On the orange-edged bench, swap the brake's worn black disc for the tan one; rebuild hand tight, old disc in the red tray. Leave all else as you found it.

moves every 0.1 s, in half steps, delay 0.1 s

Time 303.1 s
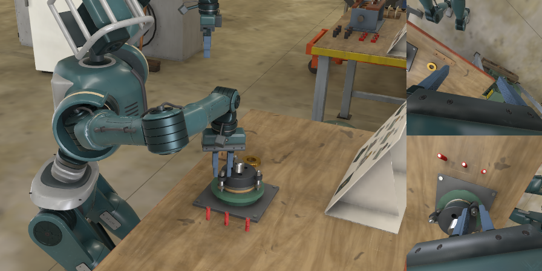C526 R515682565502600498401501484024e482617498 L505634686499600501503499600110e442594726

R500500500500384500500e503512497
R500500500500382500500
R500500500500382500500
R500500500500382500500e502510499
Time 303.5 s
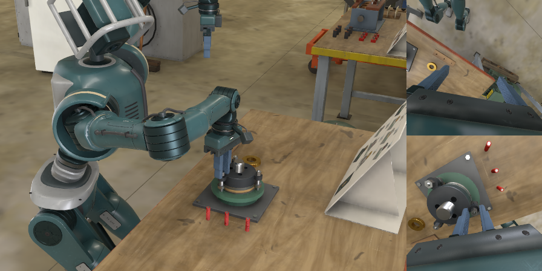C526 R515682564502600500459501409024e483621497 L505634686499600501503499600110e442594726

R500500500500382500500
R500500500500382500500
R500500500500384500500
R500500500500382500500e502506499
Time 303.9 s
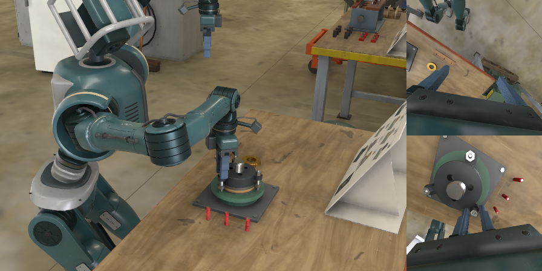C526 R515682564501600502536501407024e483623497 L505634686499600501503499600110e442594726

R500498500500382500500
R498500501500382500500
R500502500500382500500
R500500500501382502500e500508497
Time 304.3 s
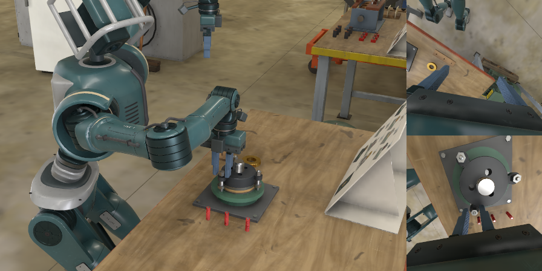C526 R515682565499600502598501481024e484626496 L505634686499600501503499600110e442594726

R500500500501382502500
R500498500500382500500
R500500500500382500500
R500500500500384500500e500506497
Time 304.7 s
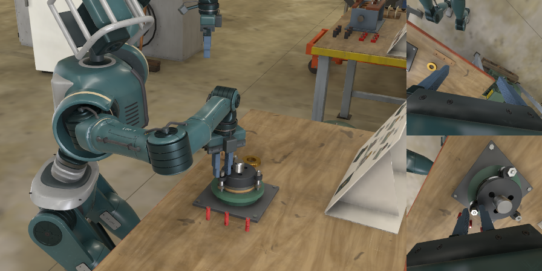C526 R515682565498600501583501556024e484628496 L505634686499600501503499600110e442594726

R500500500500384500500
R501498502500382500500
R501498502500382500500e503504503
R500498500500390500500
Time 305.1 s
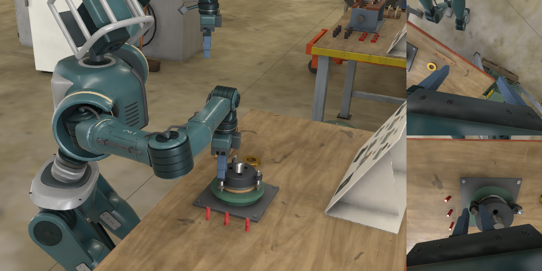C526 R515682565498600499497501600024e485630496 L505634686499600501503499600110e442594726

R500500500500432500500
R500500500500476500500
hold
R500500500
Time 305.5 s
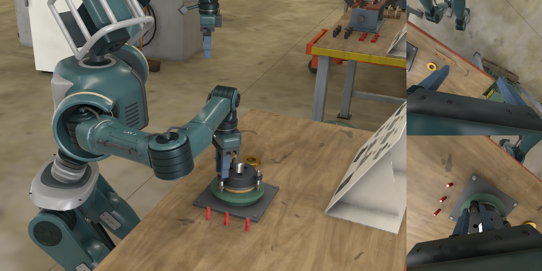C526 R515682565499600498467501594024e485631496 L505634686499600501503499600110e442594726

R500500500500502500476
R502502499500508500500
R500502497500516500500
R500502497500536500500
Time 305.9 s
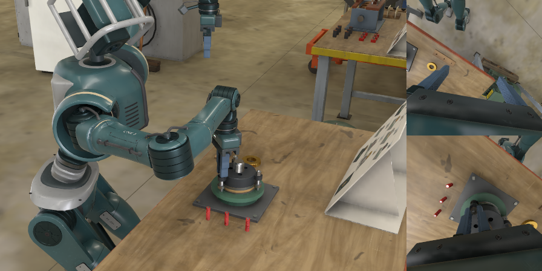C526 R515682565498600498473501596013e485631496 L505634686499600501503499600110e442594726

R500502497500558500500
R500502500500586500500
R500502500500608500500e498486501
R500502500500616500500
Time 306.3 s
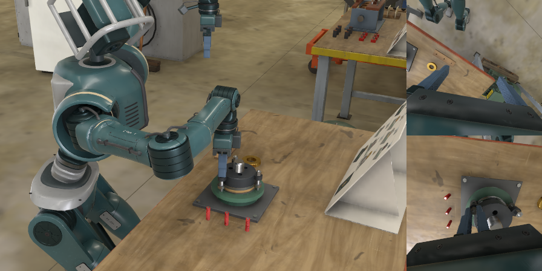C526 R515682565498600499523501597012e485630496 L505634686499600501503499600110e442594726

R500502500500618500500
R500502500500618500500
R500502500500618500500e497488500
R500502500500618500500
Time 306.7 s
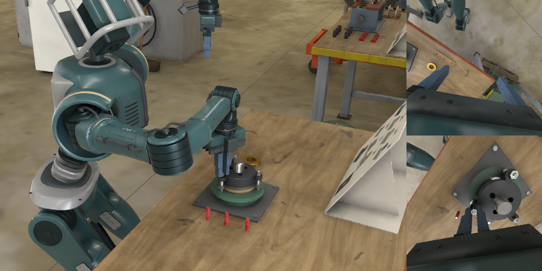C526 R515682565498600501595501533012e484627496 L505634686499600501503499600110e442594726

R501500502500618500500
R501502502500618500500e498490501
R503502503500618500500
R503502503500618500500
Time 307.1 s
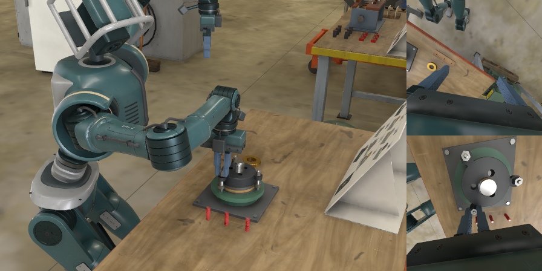C526 R515682564499600502590502456012e484626496 L505634686499600501503499600110e442594726

R504502502500618497500e497486503
R504502502500618497500
R506502500500618500500
R506502500500618500500e498484504
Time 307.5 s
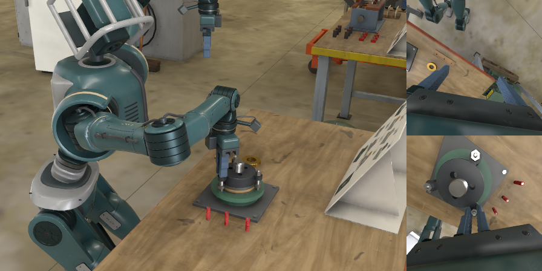C526 R515682564501600502511502401012e483623497 L505634686499600501503499600110e442594726

R504502499499618498500
R504502499499618498500
R504502499499618498500
R504502499499618498500e498486504
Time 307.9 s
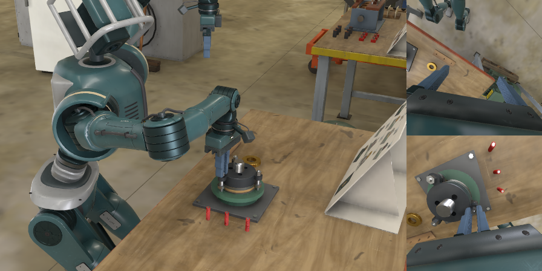C526 R514682565502600500429501429012e482620497 L505634686499600501503499600110e442594726

R503502497499618498500
R503502497498618501500
R502502496498610501500e497482505
R502502496500568500500
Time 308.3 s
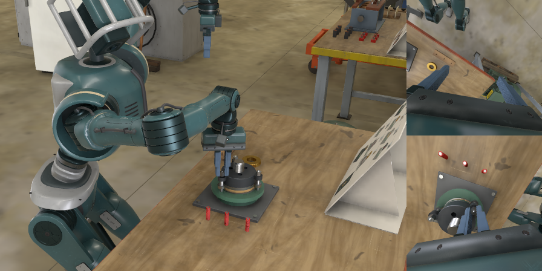C526 R514682565501600499400501509012e482617498 L505634686499600501503499600110e442594726

R500502497499524498500
hold
hold
R500502497498492501514
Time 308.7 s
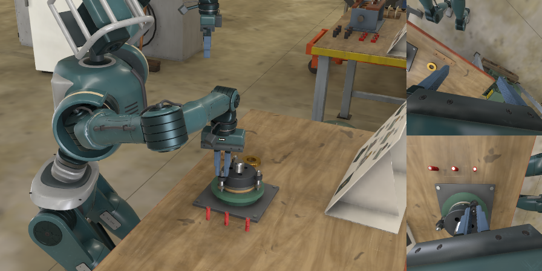C526 R514682565501600498402501520012e481616498 L505634686499600501503499600110e442594726

R500502497498482501512
R502500499500464500500
R502500499500442500500
R500500500500414500500
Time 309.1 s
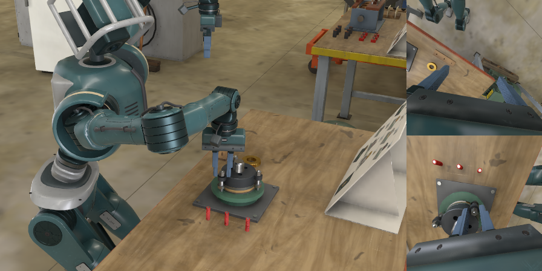C526 R515682564501600498400501500024e482617498 L505634686499600501503499600110e442594726

R500498500500392500500
R500498500500384500500e503508500
R501500502502384499500
R500502500502382499500
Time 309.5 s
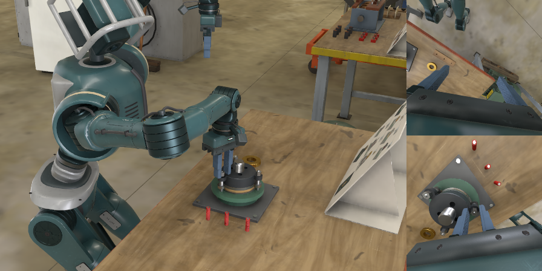C526 R515682564502600500431501428024e482619497 L505634686499600501503499600110e442594726

R499502498500382500500
R500500500500382500500e502506499
R500500500500382500500
R500500500500382500500
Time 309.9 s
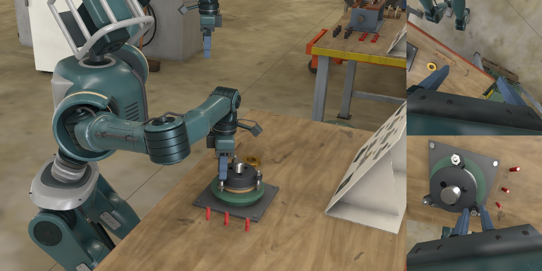C526 R515682564501600502525501403024e483623497 L505634686499600501503499600110e442594726

R500500500500382500500
R500500500502382499500
R500500500502384499500e500510497
R500500500500384500500
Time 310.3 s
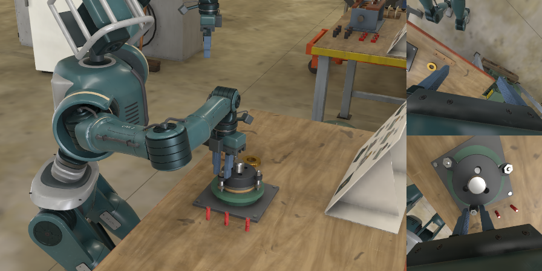C526 R515682564500600503591501459024e483626496 L505634686499600501503499600110e442594726

R500500500500382500500
R500500500500382500500e500508497
R500500500500382500500
R498500501500382500500
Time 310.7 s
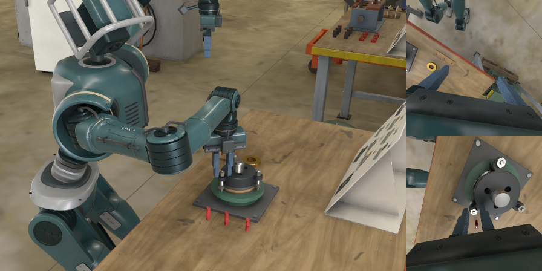C526 R515682565498600501589501546024e484628496 L505634686499600501503499600110e442594726

R500500500500382500500e500508497
R500500500500382500500
R500502500500382500500
R500502500500382500500e502508499
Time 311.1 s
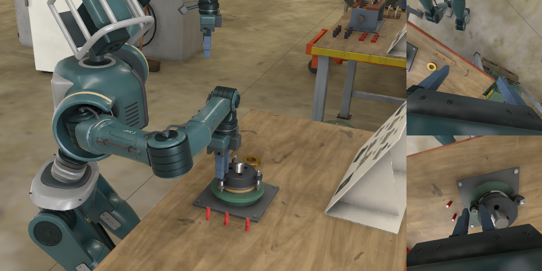C526 R515682565498600500531501595024e484630496 L505634686499600501503499600110e442594726

R500500500500392500500
R500498503500432500500
hold
R500500500
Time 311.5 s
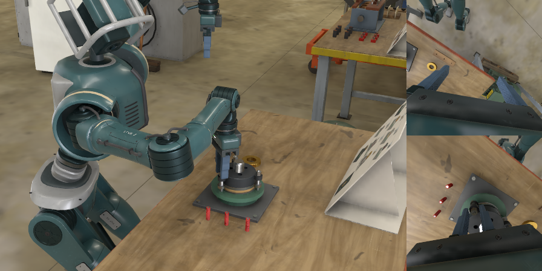C526 R515682565498600498468501595024e485631496 L505634686499600501503499600110e442594726

hold
R500500500500502500476
R500500500500506500500
R500500500500516500500
R502500499500536500500
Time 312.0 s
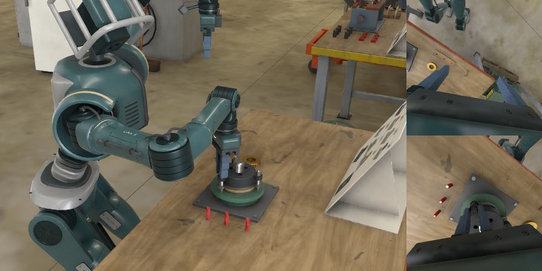C526 R515682565498600498470501595014e485631496 L505634686499600501503499600110e442594726

R499500498500556500500
R500500497500584500500e495488497
R502502499500606500500
R500502500500616500500
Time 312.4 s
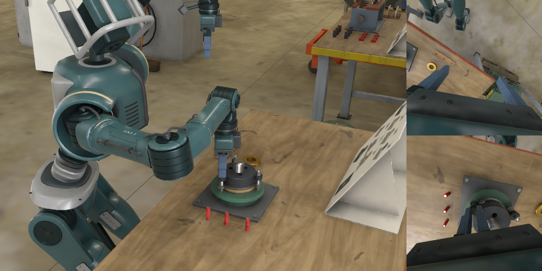C526 R515682565498600500522501597013e484630496 L505634686499600501503499600110e442594726

R500502500500618500500
R500502500500618500500e497488500
R501502502500618500500
R501502502500618500500
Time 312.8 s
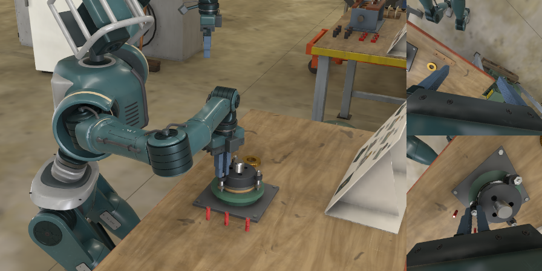C526 R515682565498600501585501553012e484628496 L505634686499600501503499600110e442594726

R501502502500618500500e498488501
R501500502500618500500
R501500502500618500500
R501500502500618500500e498484504
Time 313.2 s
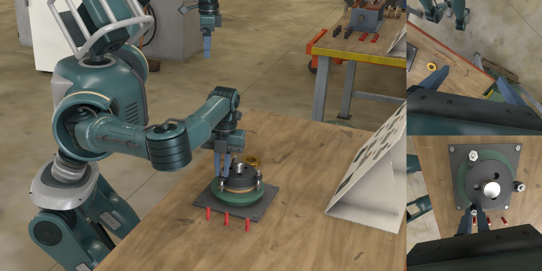C526 R515682565500600502594501467012e484626496 L505634686499600501503499600110e442594726

R501500502500618500500
R500500500500618500500
R500500500500618500500
R500500500500618500500e497486503
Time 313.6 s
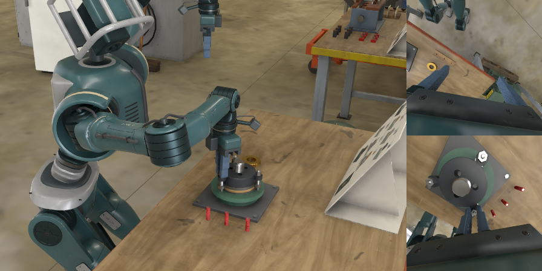C526 R515682564502600502522501402012e483623497 L505634686499600501503499600110e442594726

R500502500500616500500
R500502500500616500500
R502502499500618500500e497486503
R502502499500618500500
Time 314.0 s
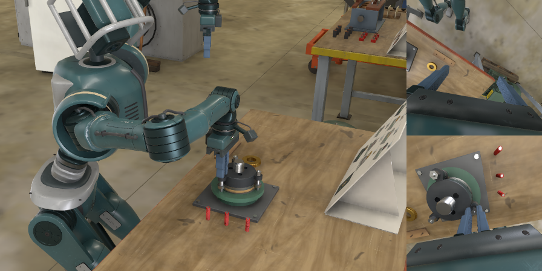C526 R515682564502600500447501415012e483621497 L505634686499600501503499600110e442594726

R502502499500618500500
R502502499500618500500
R502500499500610500500e497482505
R502500499500568500500
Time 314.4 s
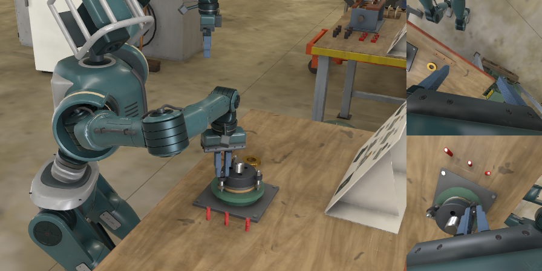C526 R514682565502600498401501489012e482618497 L505634686499600501503499600110e442594726

R502500499500524500500
hold
hold
R502500499500492500514
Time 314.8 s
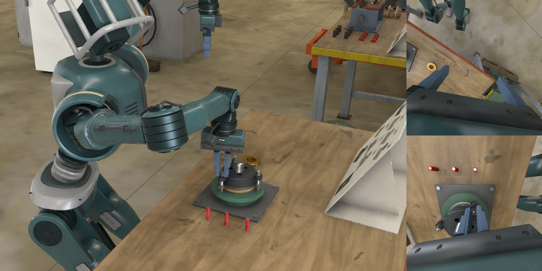C526 R514682565501600498402501519012e482616498 L505634686499600501503499600110e442594726

R500500500500482500512
R500502500500464500500
R500502500500442500500
R500500500500416500500
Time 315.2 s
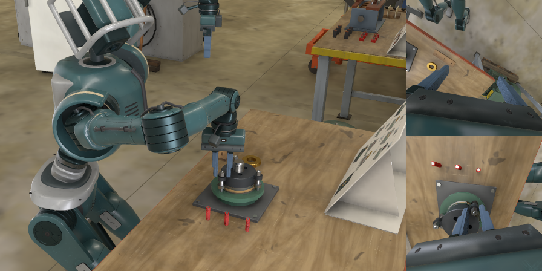C526 R515683565501600498400501505024e482617498 L505634686499600501503499600110e442594726

R500500500500394500500
R500500500500384500500e502508499
R500500500500382500500
R501498502500382500500
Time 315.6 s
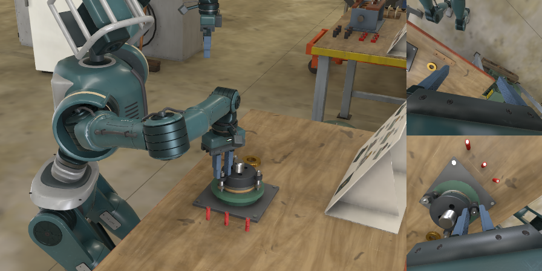C526 R515683564502600500431501427024e482620497 L505634686499600501503499600110e442594726

R500500500500382500500
R500500500500382500500e500510494
R500500500500382500500
R500498500500382500500
